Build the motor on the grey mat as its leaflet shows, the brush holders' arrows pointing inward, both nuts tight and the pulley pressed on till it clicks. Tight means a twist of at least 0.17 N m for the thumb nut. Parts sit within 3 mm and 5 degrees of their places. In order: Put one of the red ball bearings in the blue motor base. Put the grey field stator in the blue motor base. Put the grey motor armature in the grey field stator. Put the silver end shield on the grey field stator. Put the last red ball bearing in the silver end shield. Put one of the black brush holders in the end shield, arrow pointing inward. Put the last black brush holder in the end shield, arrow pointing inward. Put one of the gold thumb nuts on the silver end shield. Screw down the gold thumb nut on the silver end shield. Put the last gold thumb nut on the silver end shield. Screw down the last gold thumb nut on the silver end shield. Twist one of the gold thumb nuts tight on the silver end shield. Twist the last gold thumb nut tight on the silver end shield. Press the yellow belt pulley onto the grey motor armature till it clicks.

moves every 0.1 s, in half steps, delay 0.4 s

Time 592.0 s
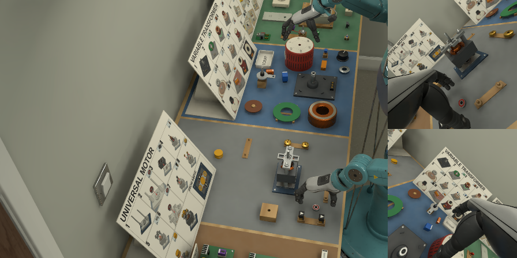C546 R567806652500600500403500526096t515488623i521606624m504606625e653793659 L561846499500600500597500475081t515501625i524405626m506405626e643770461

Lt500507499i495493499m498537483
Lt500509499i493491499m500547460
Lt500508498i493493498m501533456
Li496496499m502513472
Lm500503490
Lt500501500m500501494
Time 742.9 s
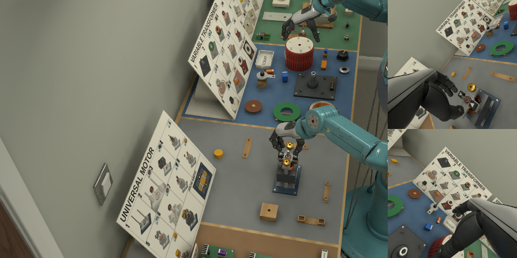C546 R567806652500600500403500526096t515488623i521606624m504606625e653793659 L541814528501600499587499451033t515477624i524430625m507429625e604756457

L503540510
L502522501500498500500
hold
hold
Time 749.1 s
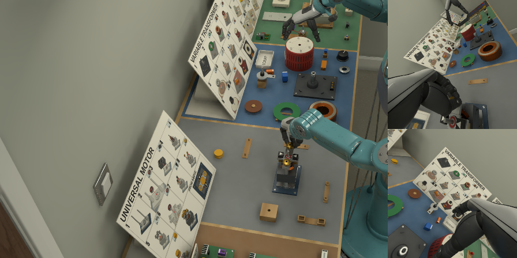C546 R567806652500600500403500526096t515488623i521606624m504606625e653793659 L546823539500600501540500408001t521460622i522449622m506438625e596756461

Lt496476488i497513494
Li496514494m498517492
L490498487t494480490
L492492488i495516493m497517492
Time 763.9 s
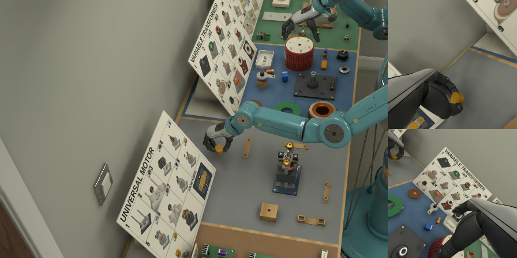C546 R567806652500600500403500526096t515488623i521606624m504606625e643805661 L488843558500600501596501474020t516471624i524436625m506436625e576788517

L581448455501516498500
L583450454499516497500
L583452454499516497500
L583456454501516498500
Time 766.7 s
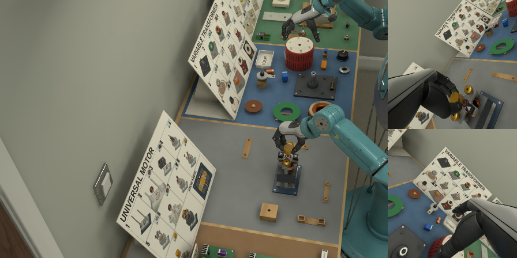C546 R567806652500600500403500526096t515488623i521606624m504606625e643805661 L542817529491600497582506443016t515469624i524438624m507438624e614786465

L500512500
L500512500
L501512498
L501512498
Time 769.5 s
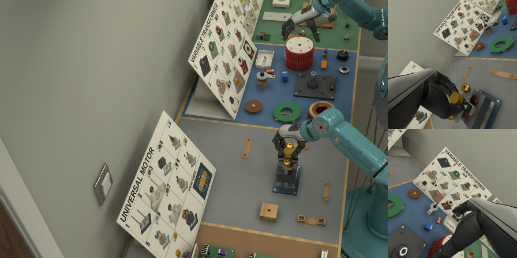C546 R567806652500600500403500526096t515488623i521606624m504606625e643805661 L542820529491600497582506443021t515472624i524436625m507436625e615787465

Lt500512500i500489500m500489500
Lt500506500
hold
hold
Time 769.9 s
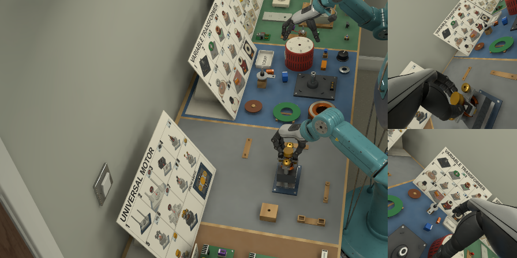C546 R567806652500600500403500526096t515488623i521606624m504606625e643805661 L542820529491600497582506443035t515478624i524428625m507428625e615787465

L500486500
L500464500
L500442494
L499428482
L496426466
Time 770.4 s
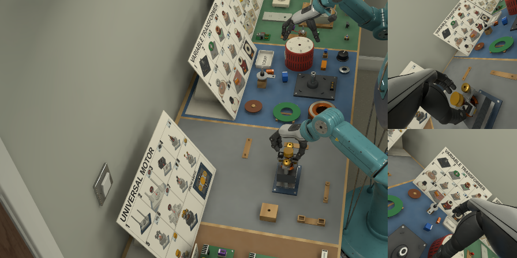C546 R567806652500600500403500526096t515488623i521606624m504606625e643805661 L542820529491600497582506443052t515487624i524420625m507420625e615787465

L495434453
L497452454
L497466464
L498480480
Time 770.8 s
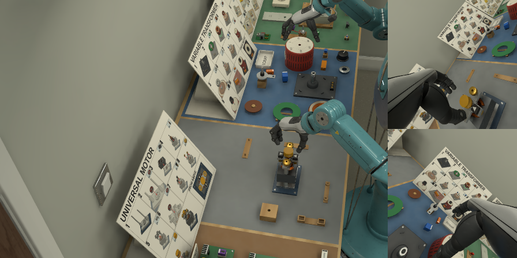C546 R567806652500600500403500526096t515488623i521606624m504606625e643805661 L542809527491600497582506443052t515487624i524420625m507420625e612783462

hold
hold
hold
hold
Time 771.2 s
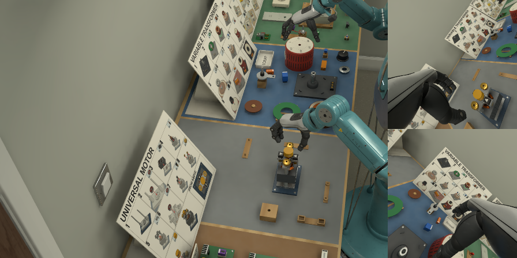C546 R567806652500600500403500526096t515488623i521606624m504606625e644805661 L541798519491600497582506443052t515487624i524420625m507420625e612775456

hold
hold
hold
hold
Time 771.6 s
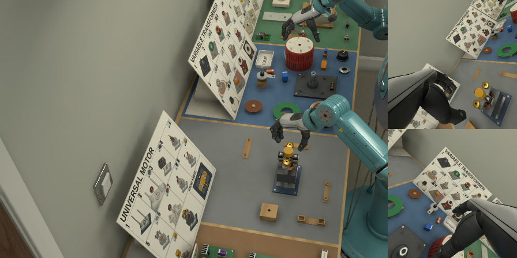C546 R567806652500600500403500526096t515488623i521606624m504606625e643805661 L541797518491600497582506443052t515487624i524420625m507420625e613774456

hold
hold
hold
hold
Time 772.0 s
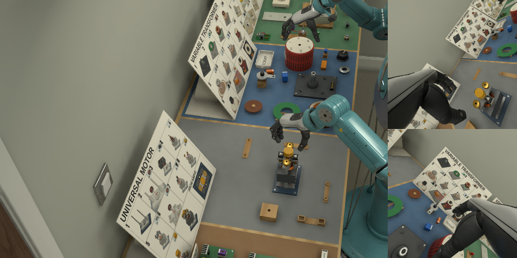C546 R567806652500600500403500526096t515488623i521606624m504606625e643805661 L541797518491600497582506443052t515487624i524420625m507420625e613774456

done
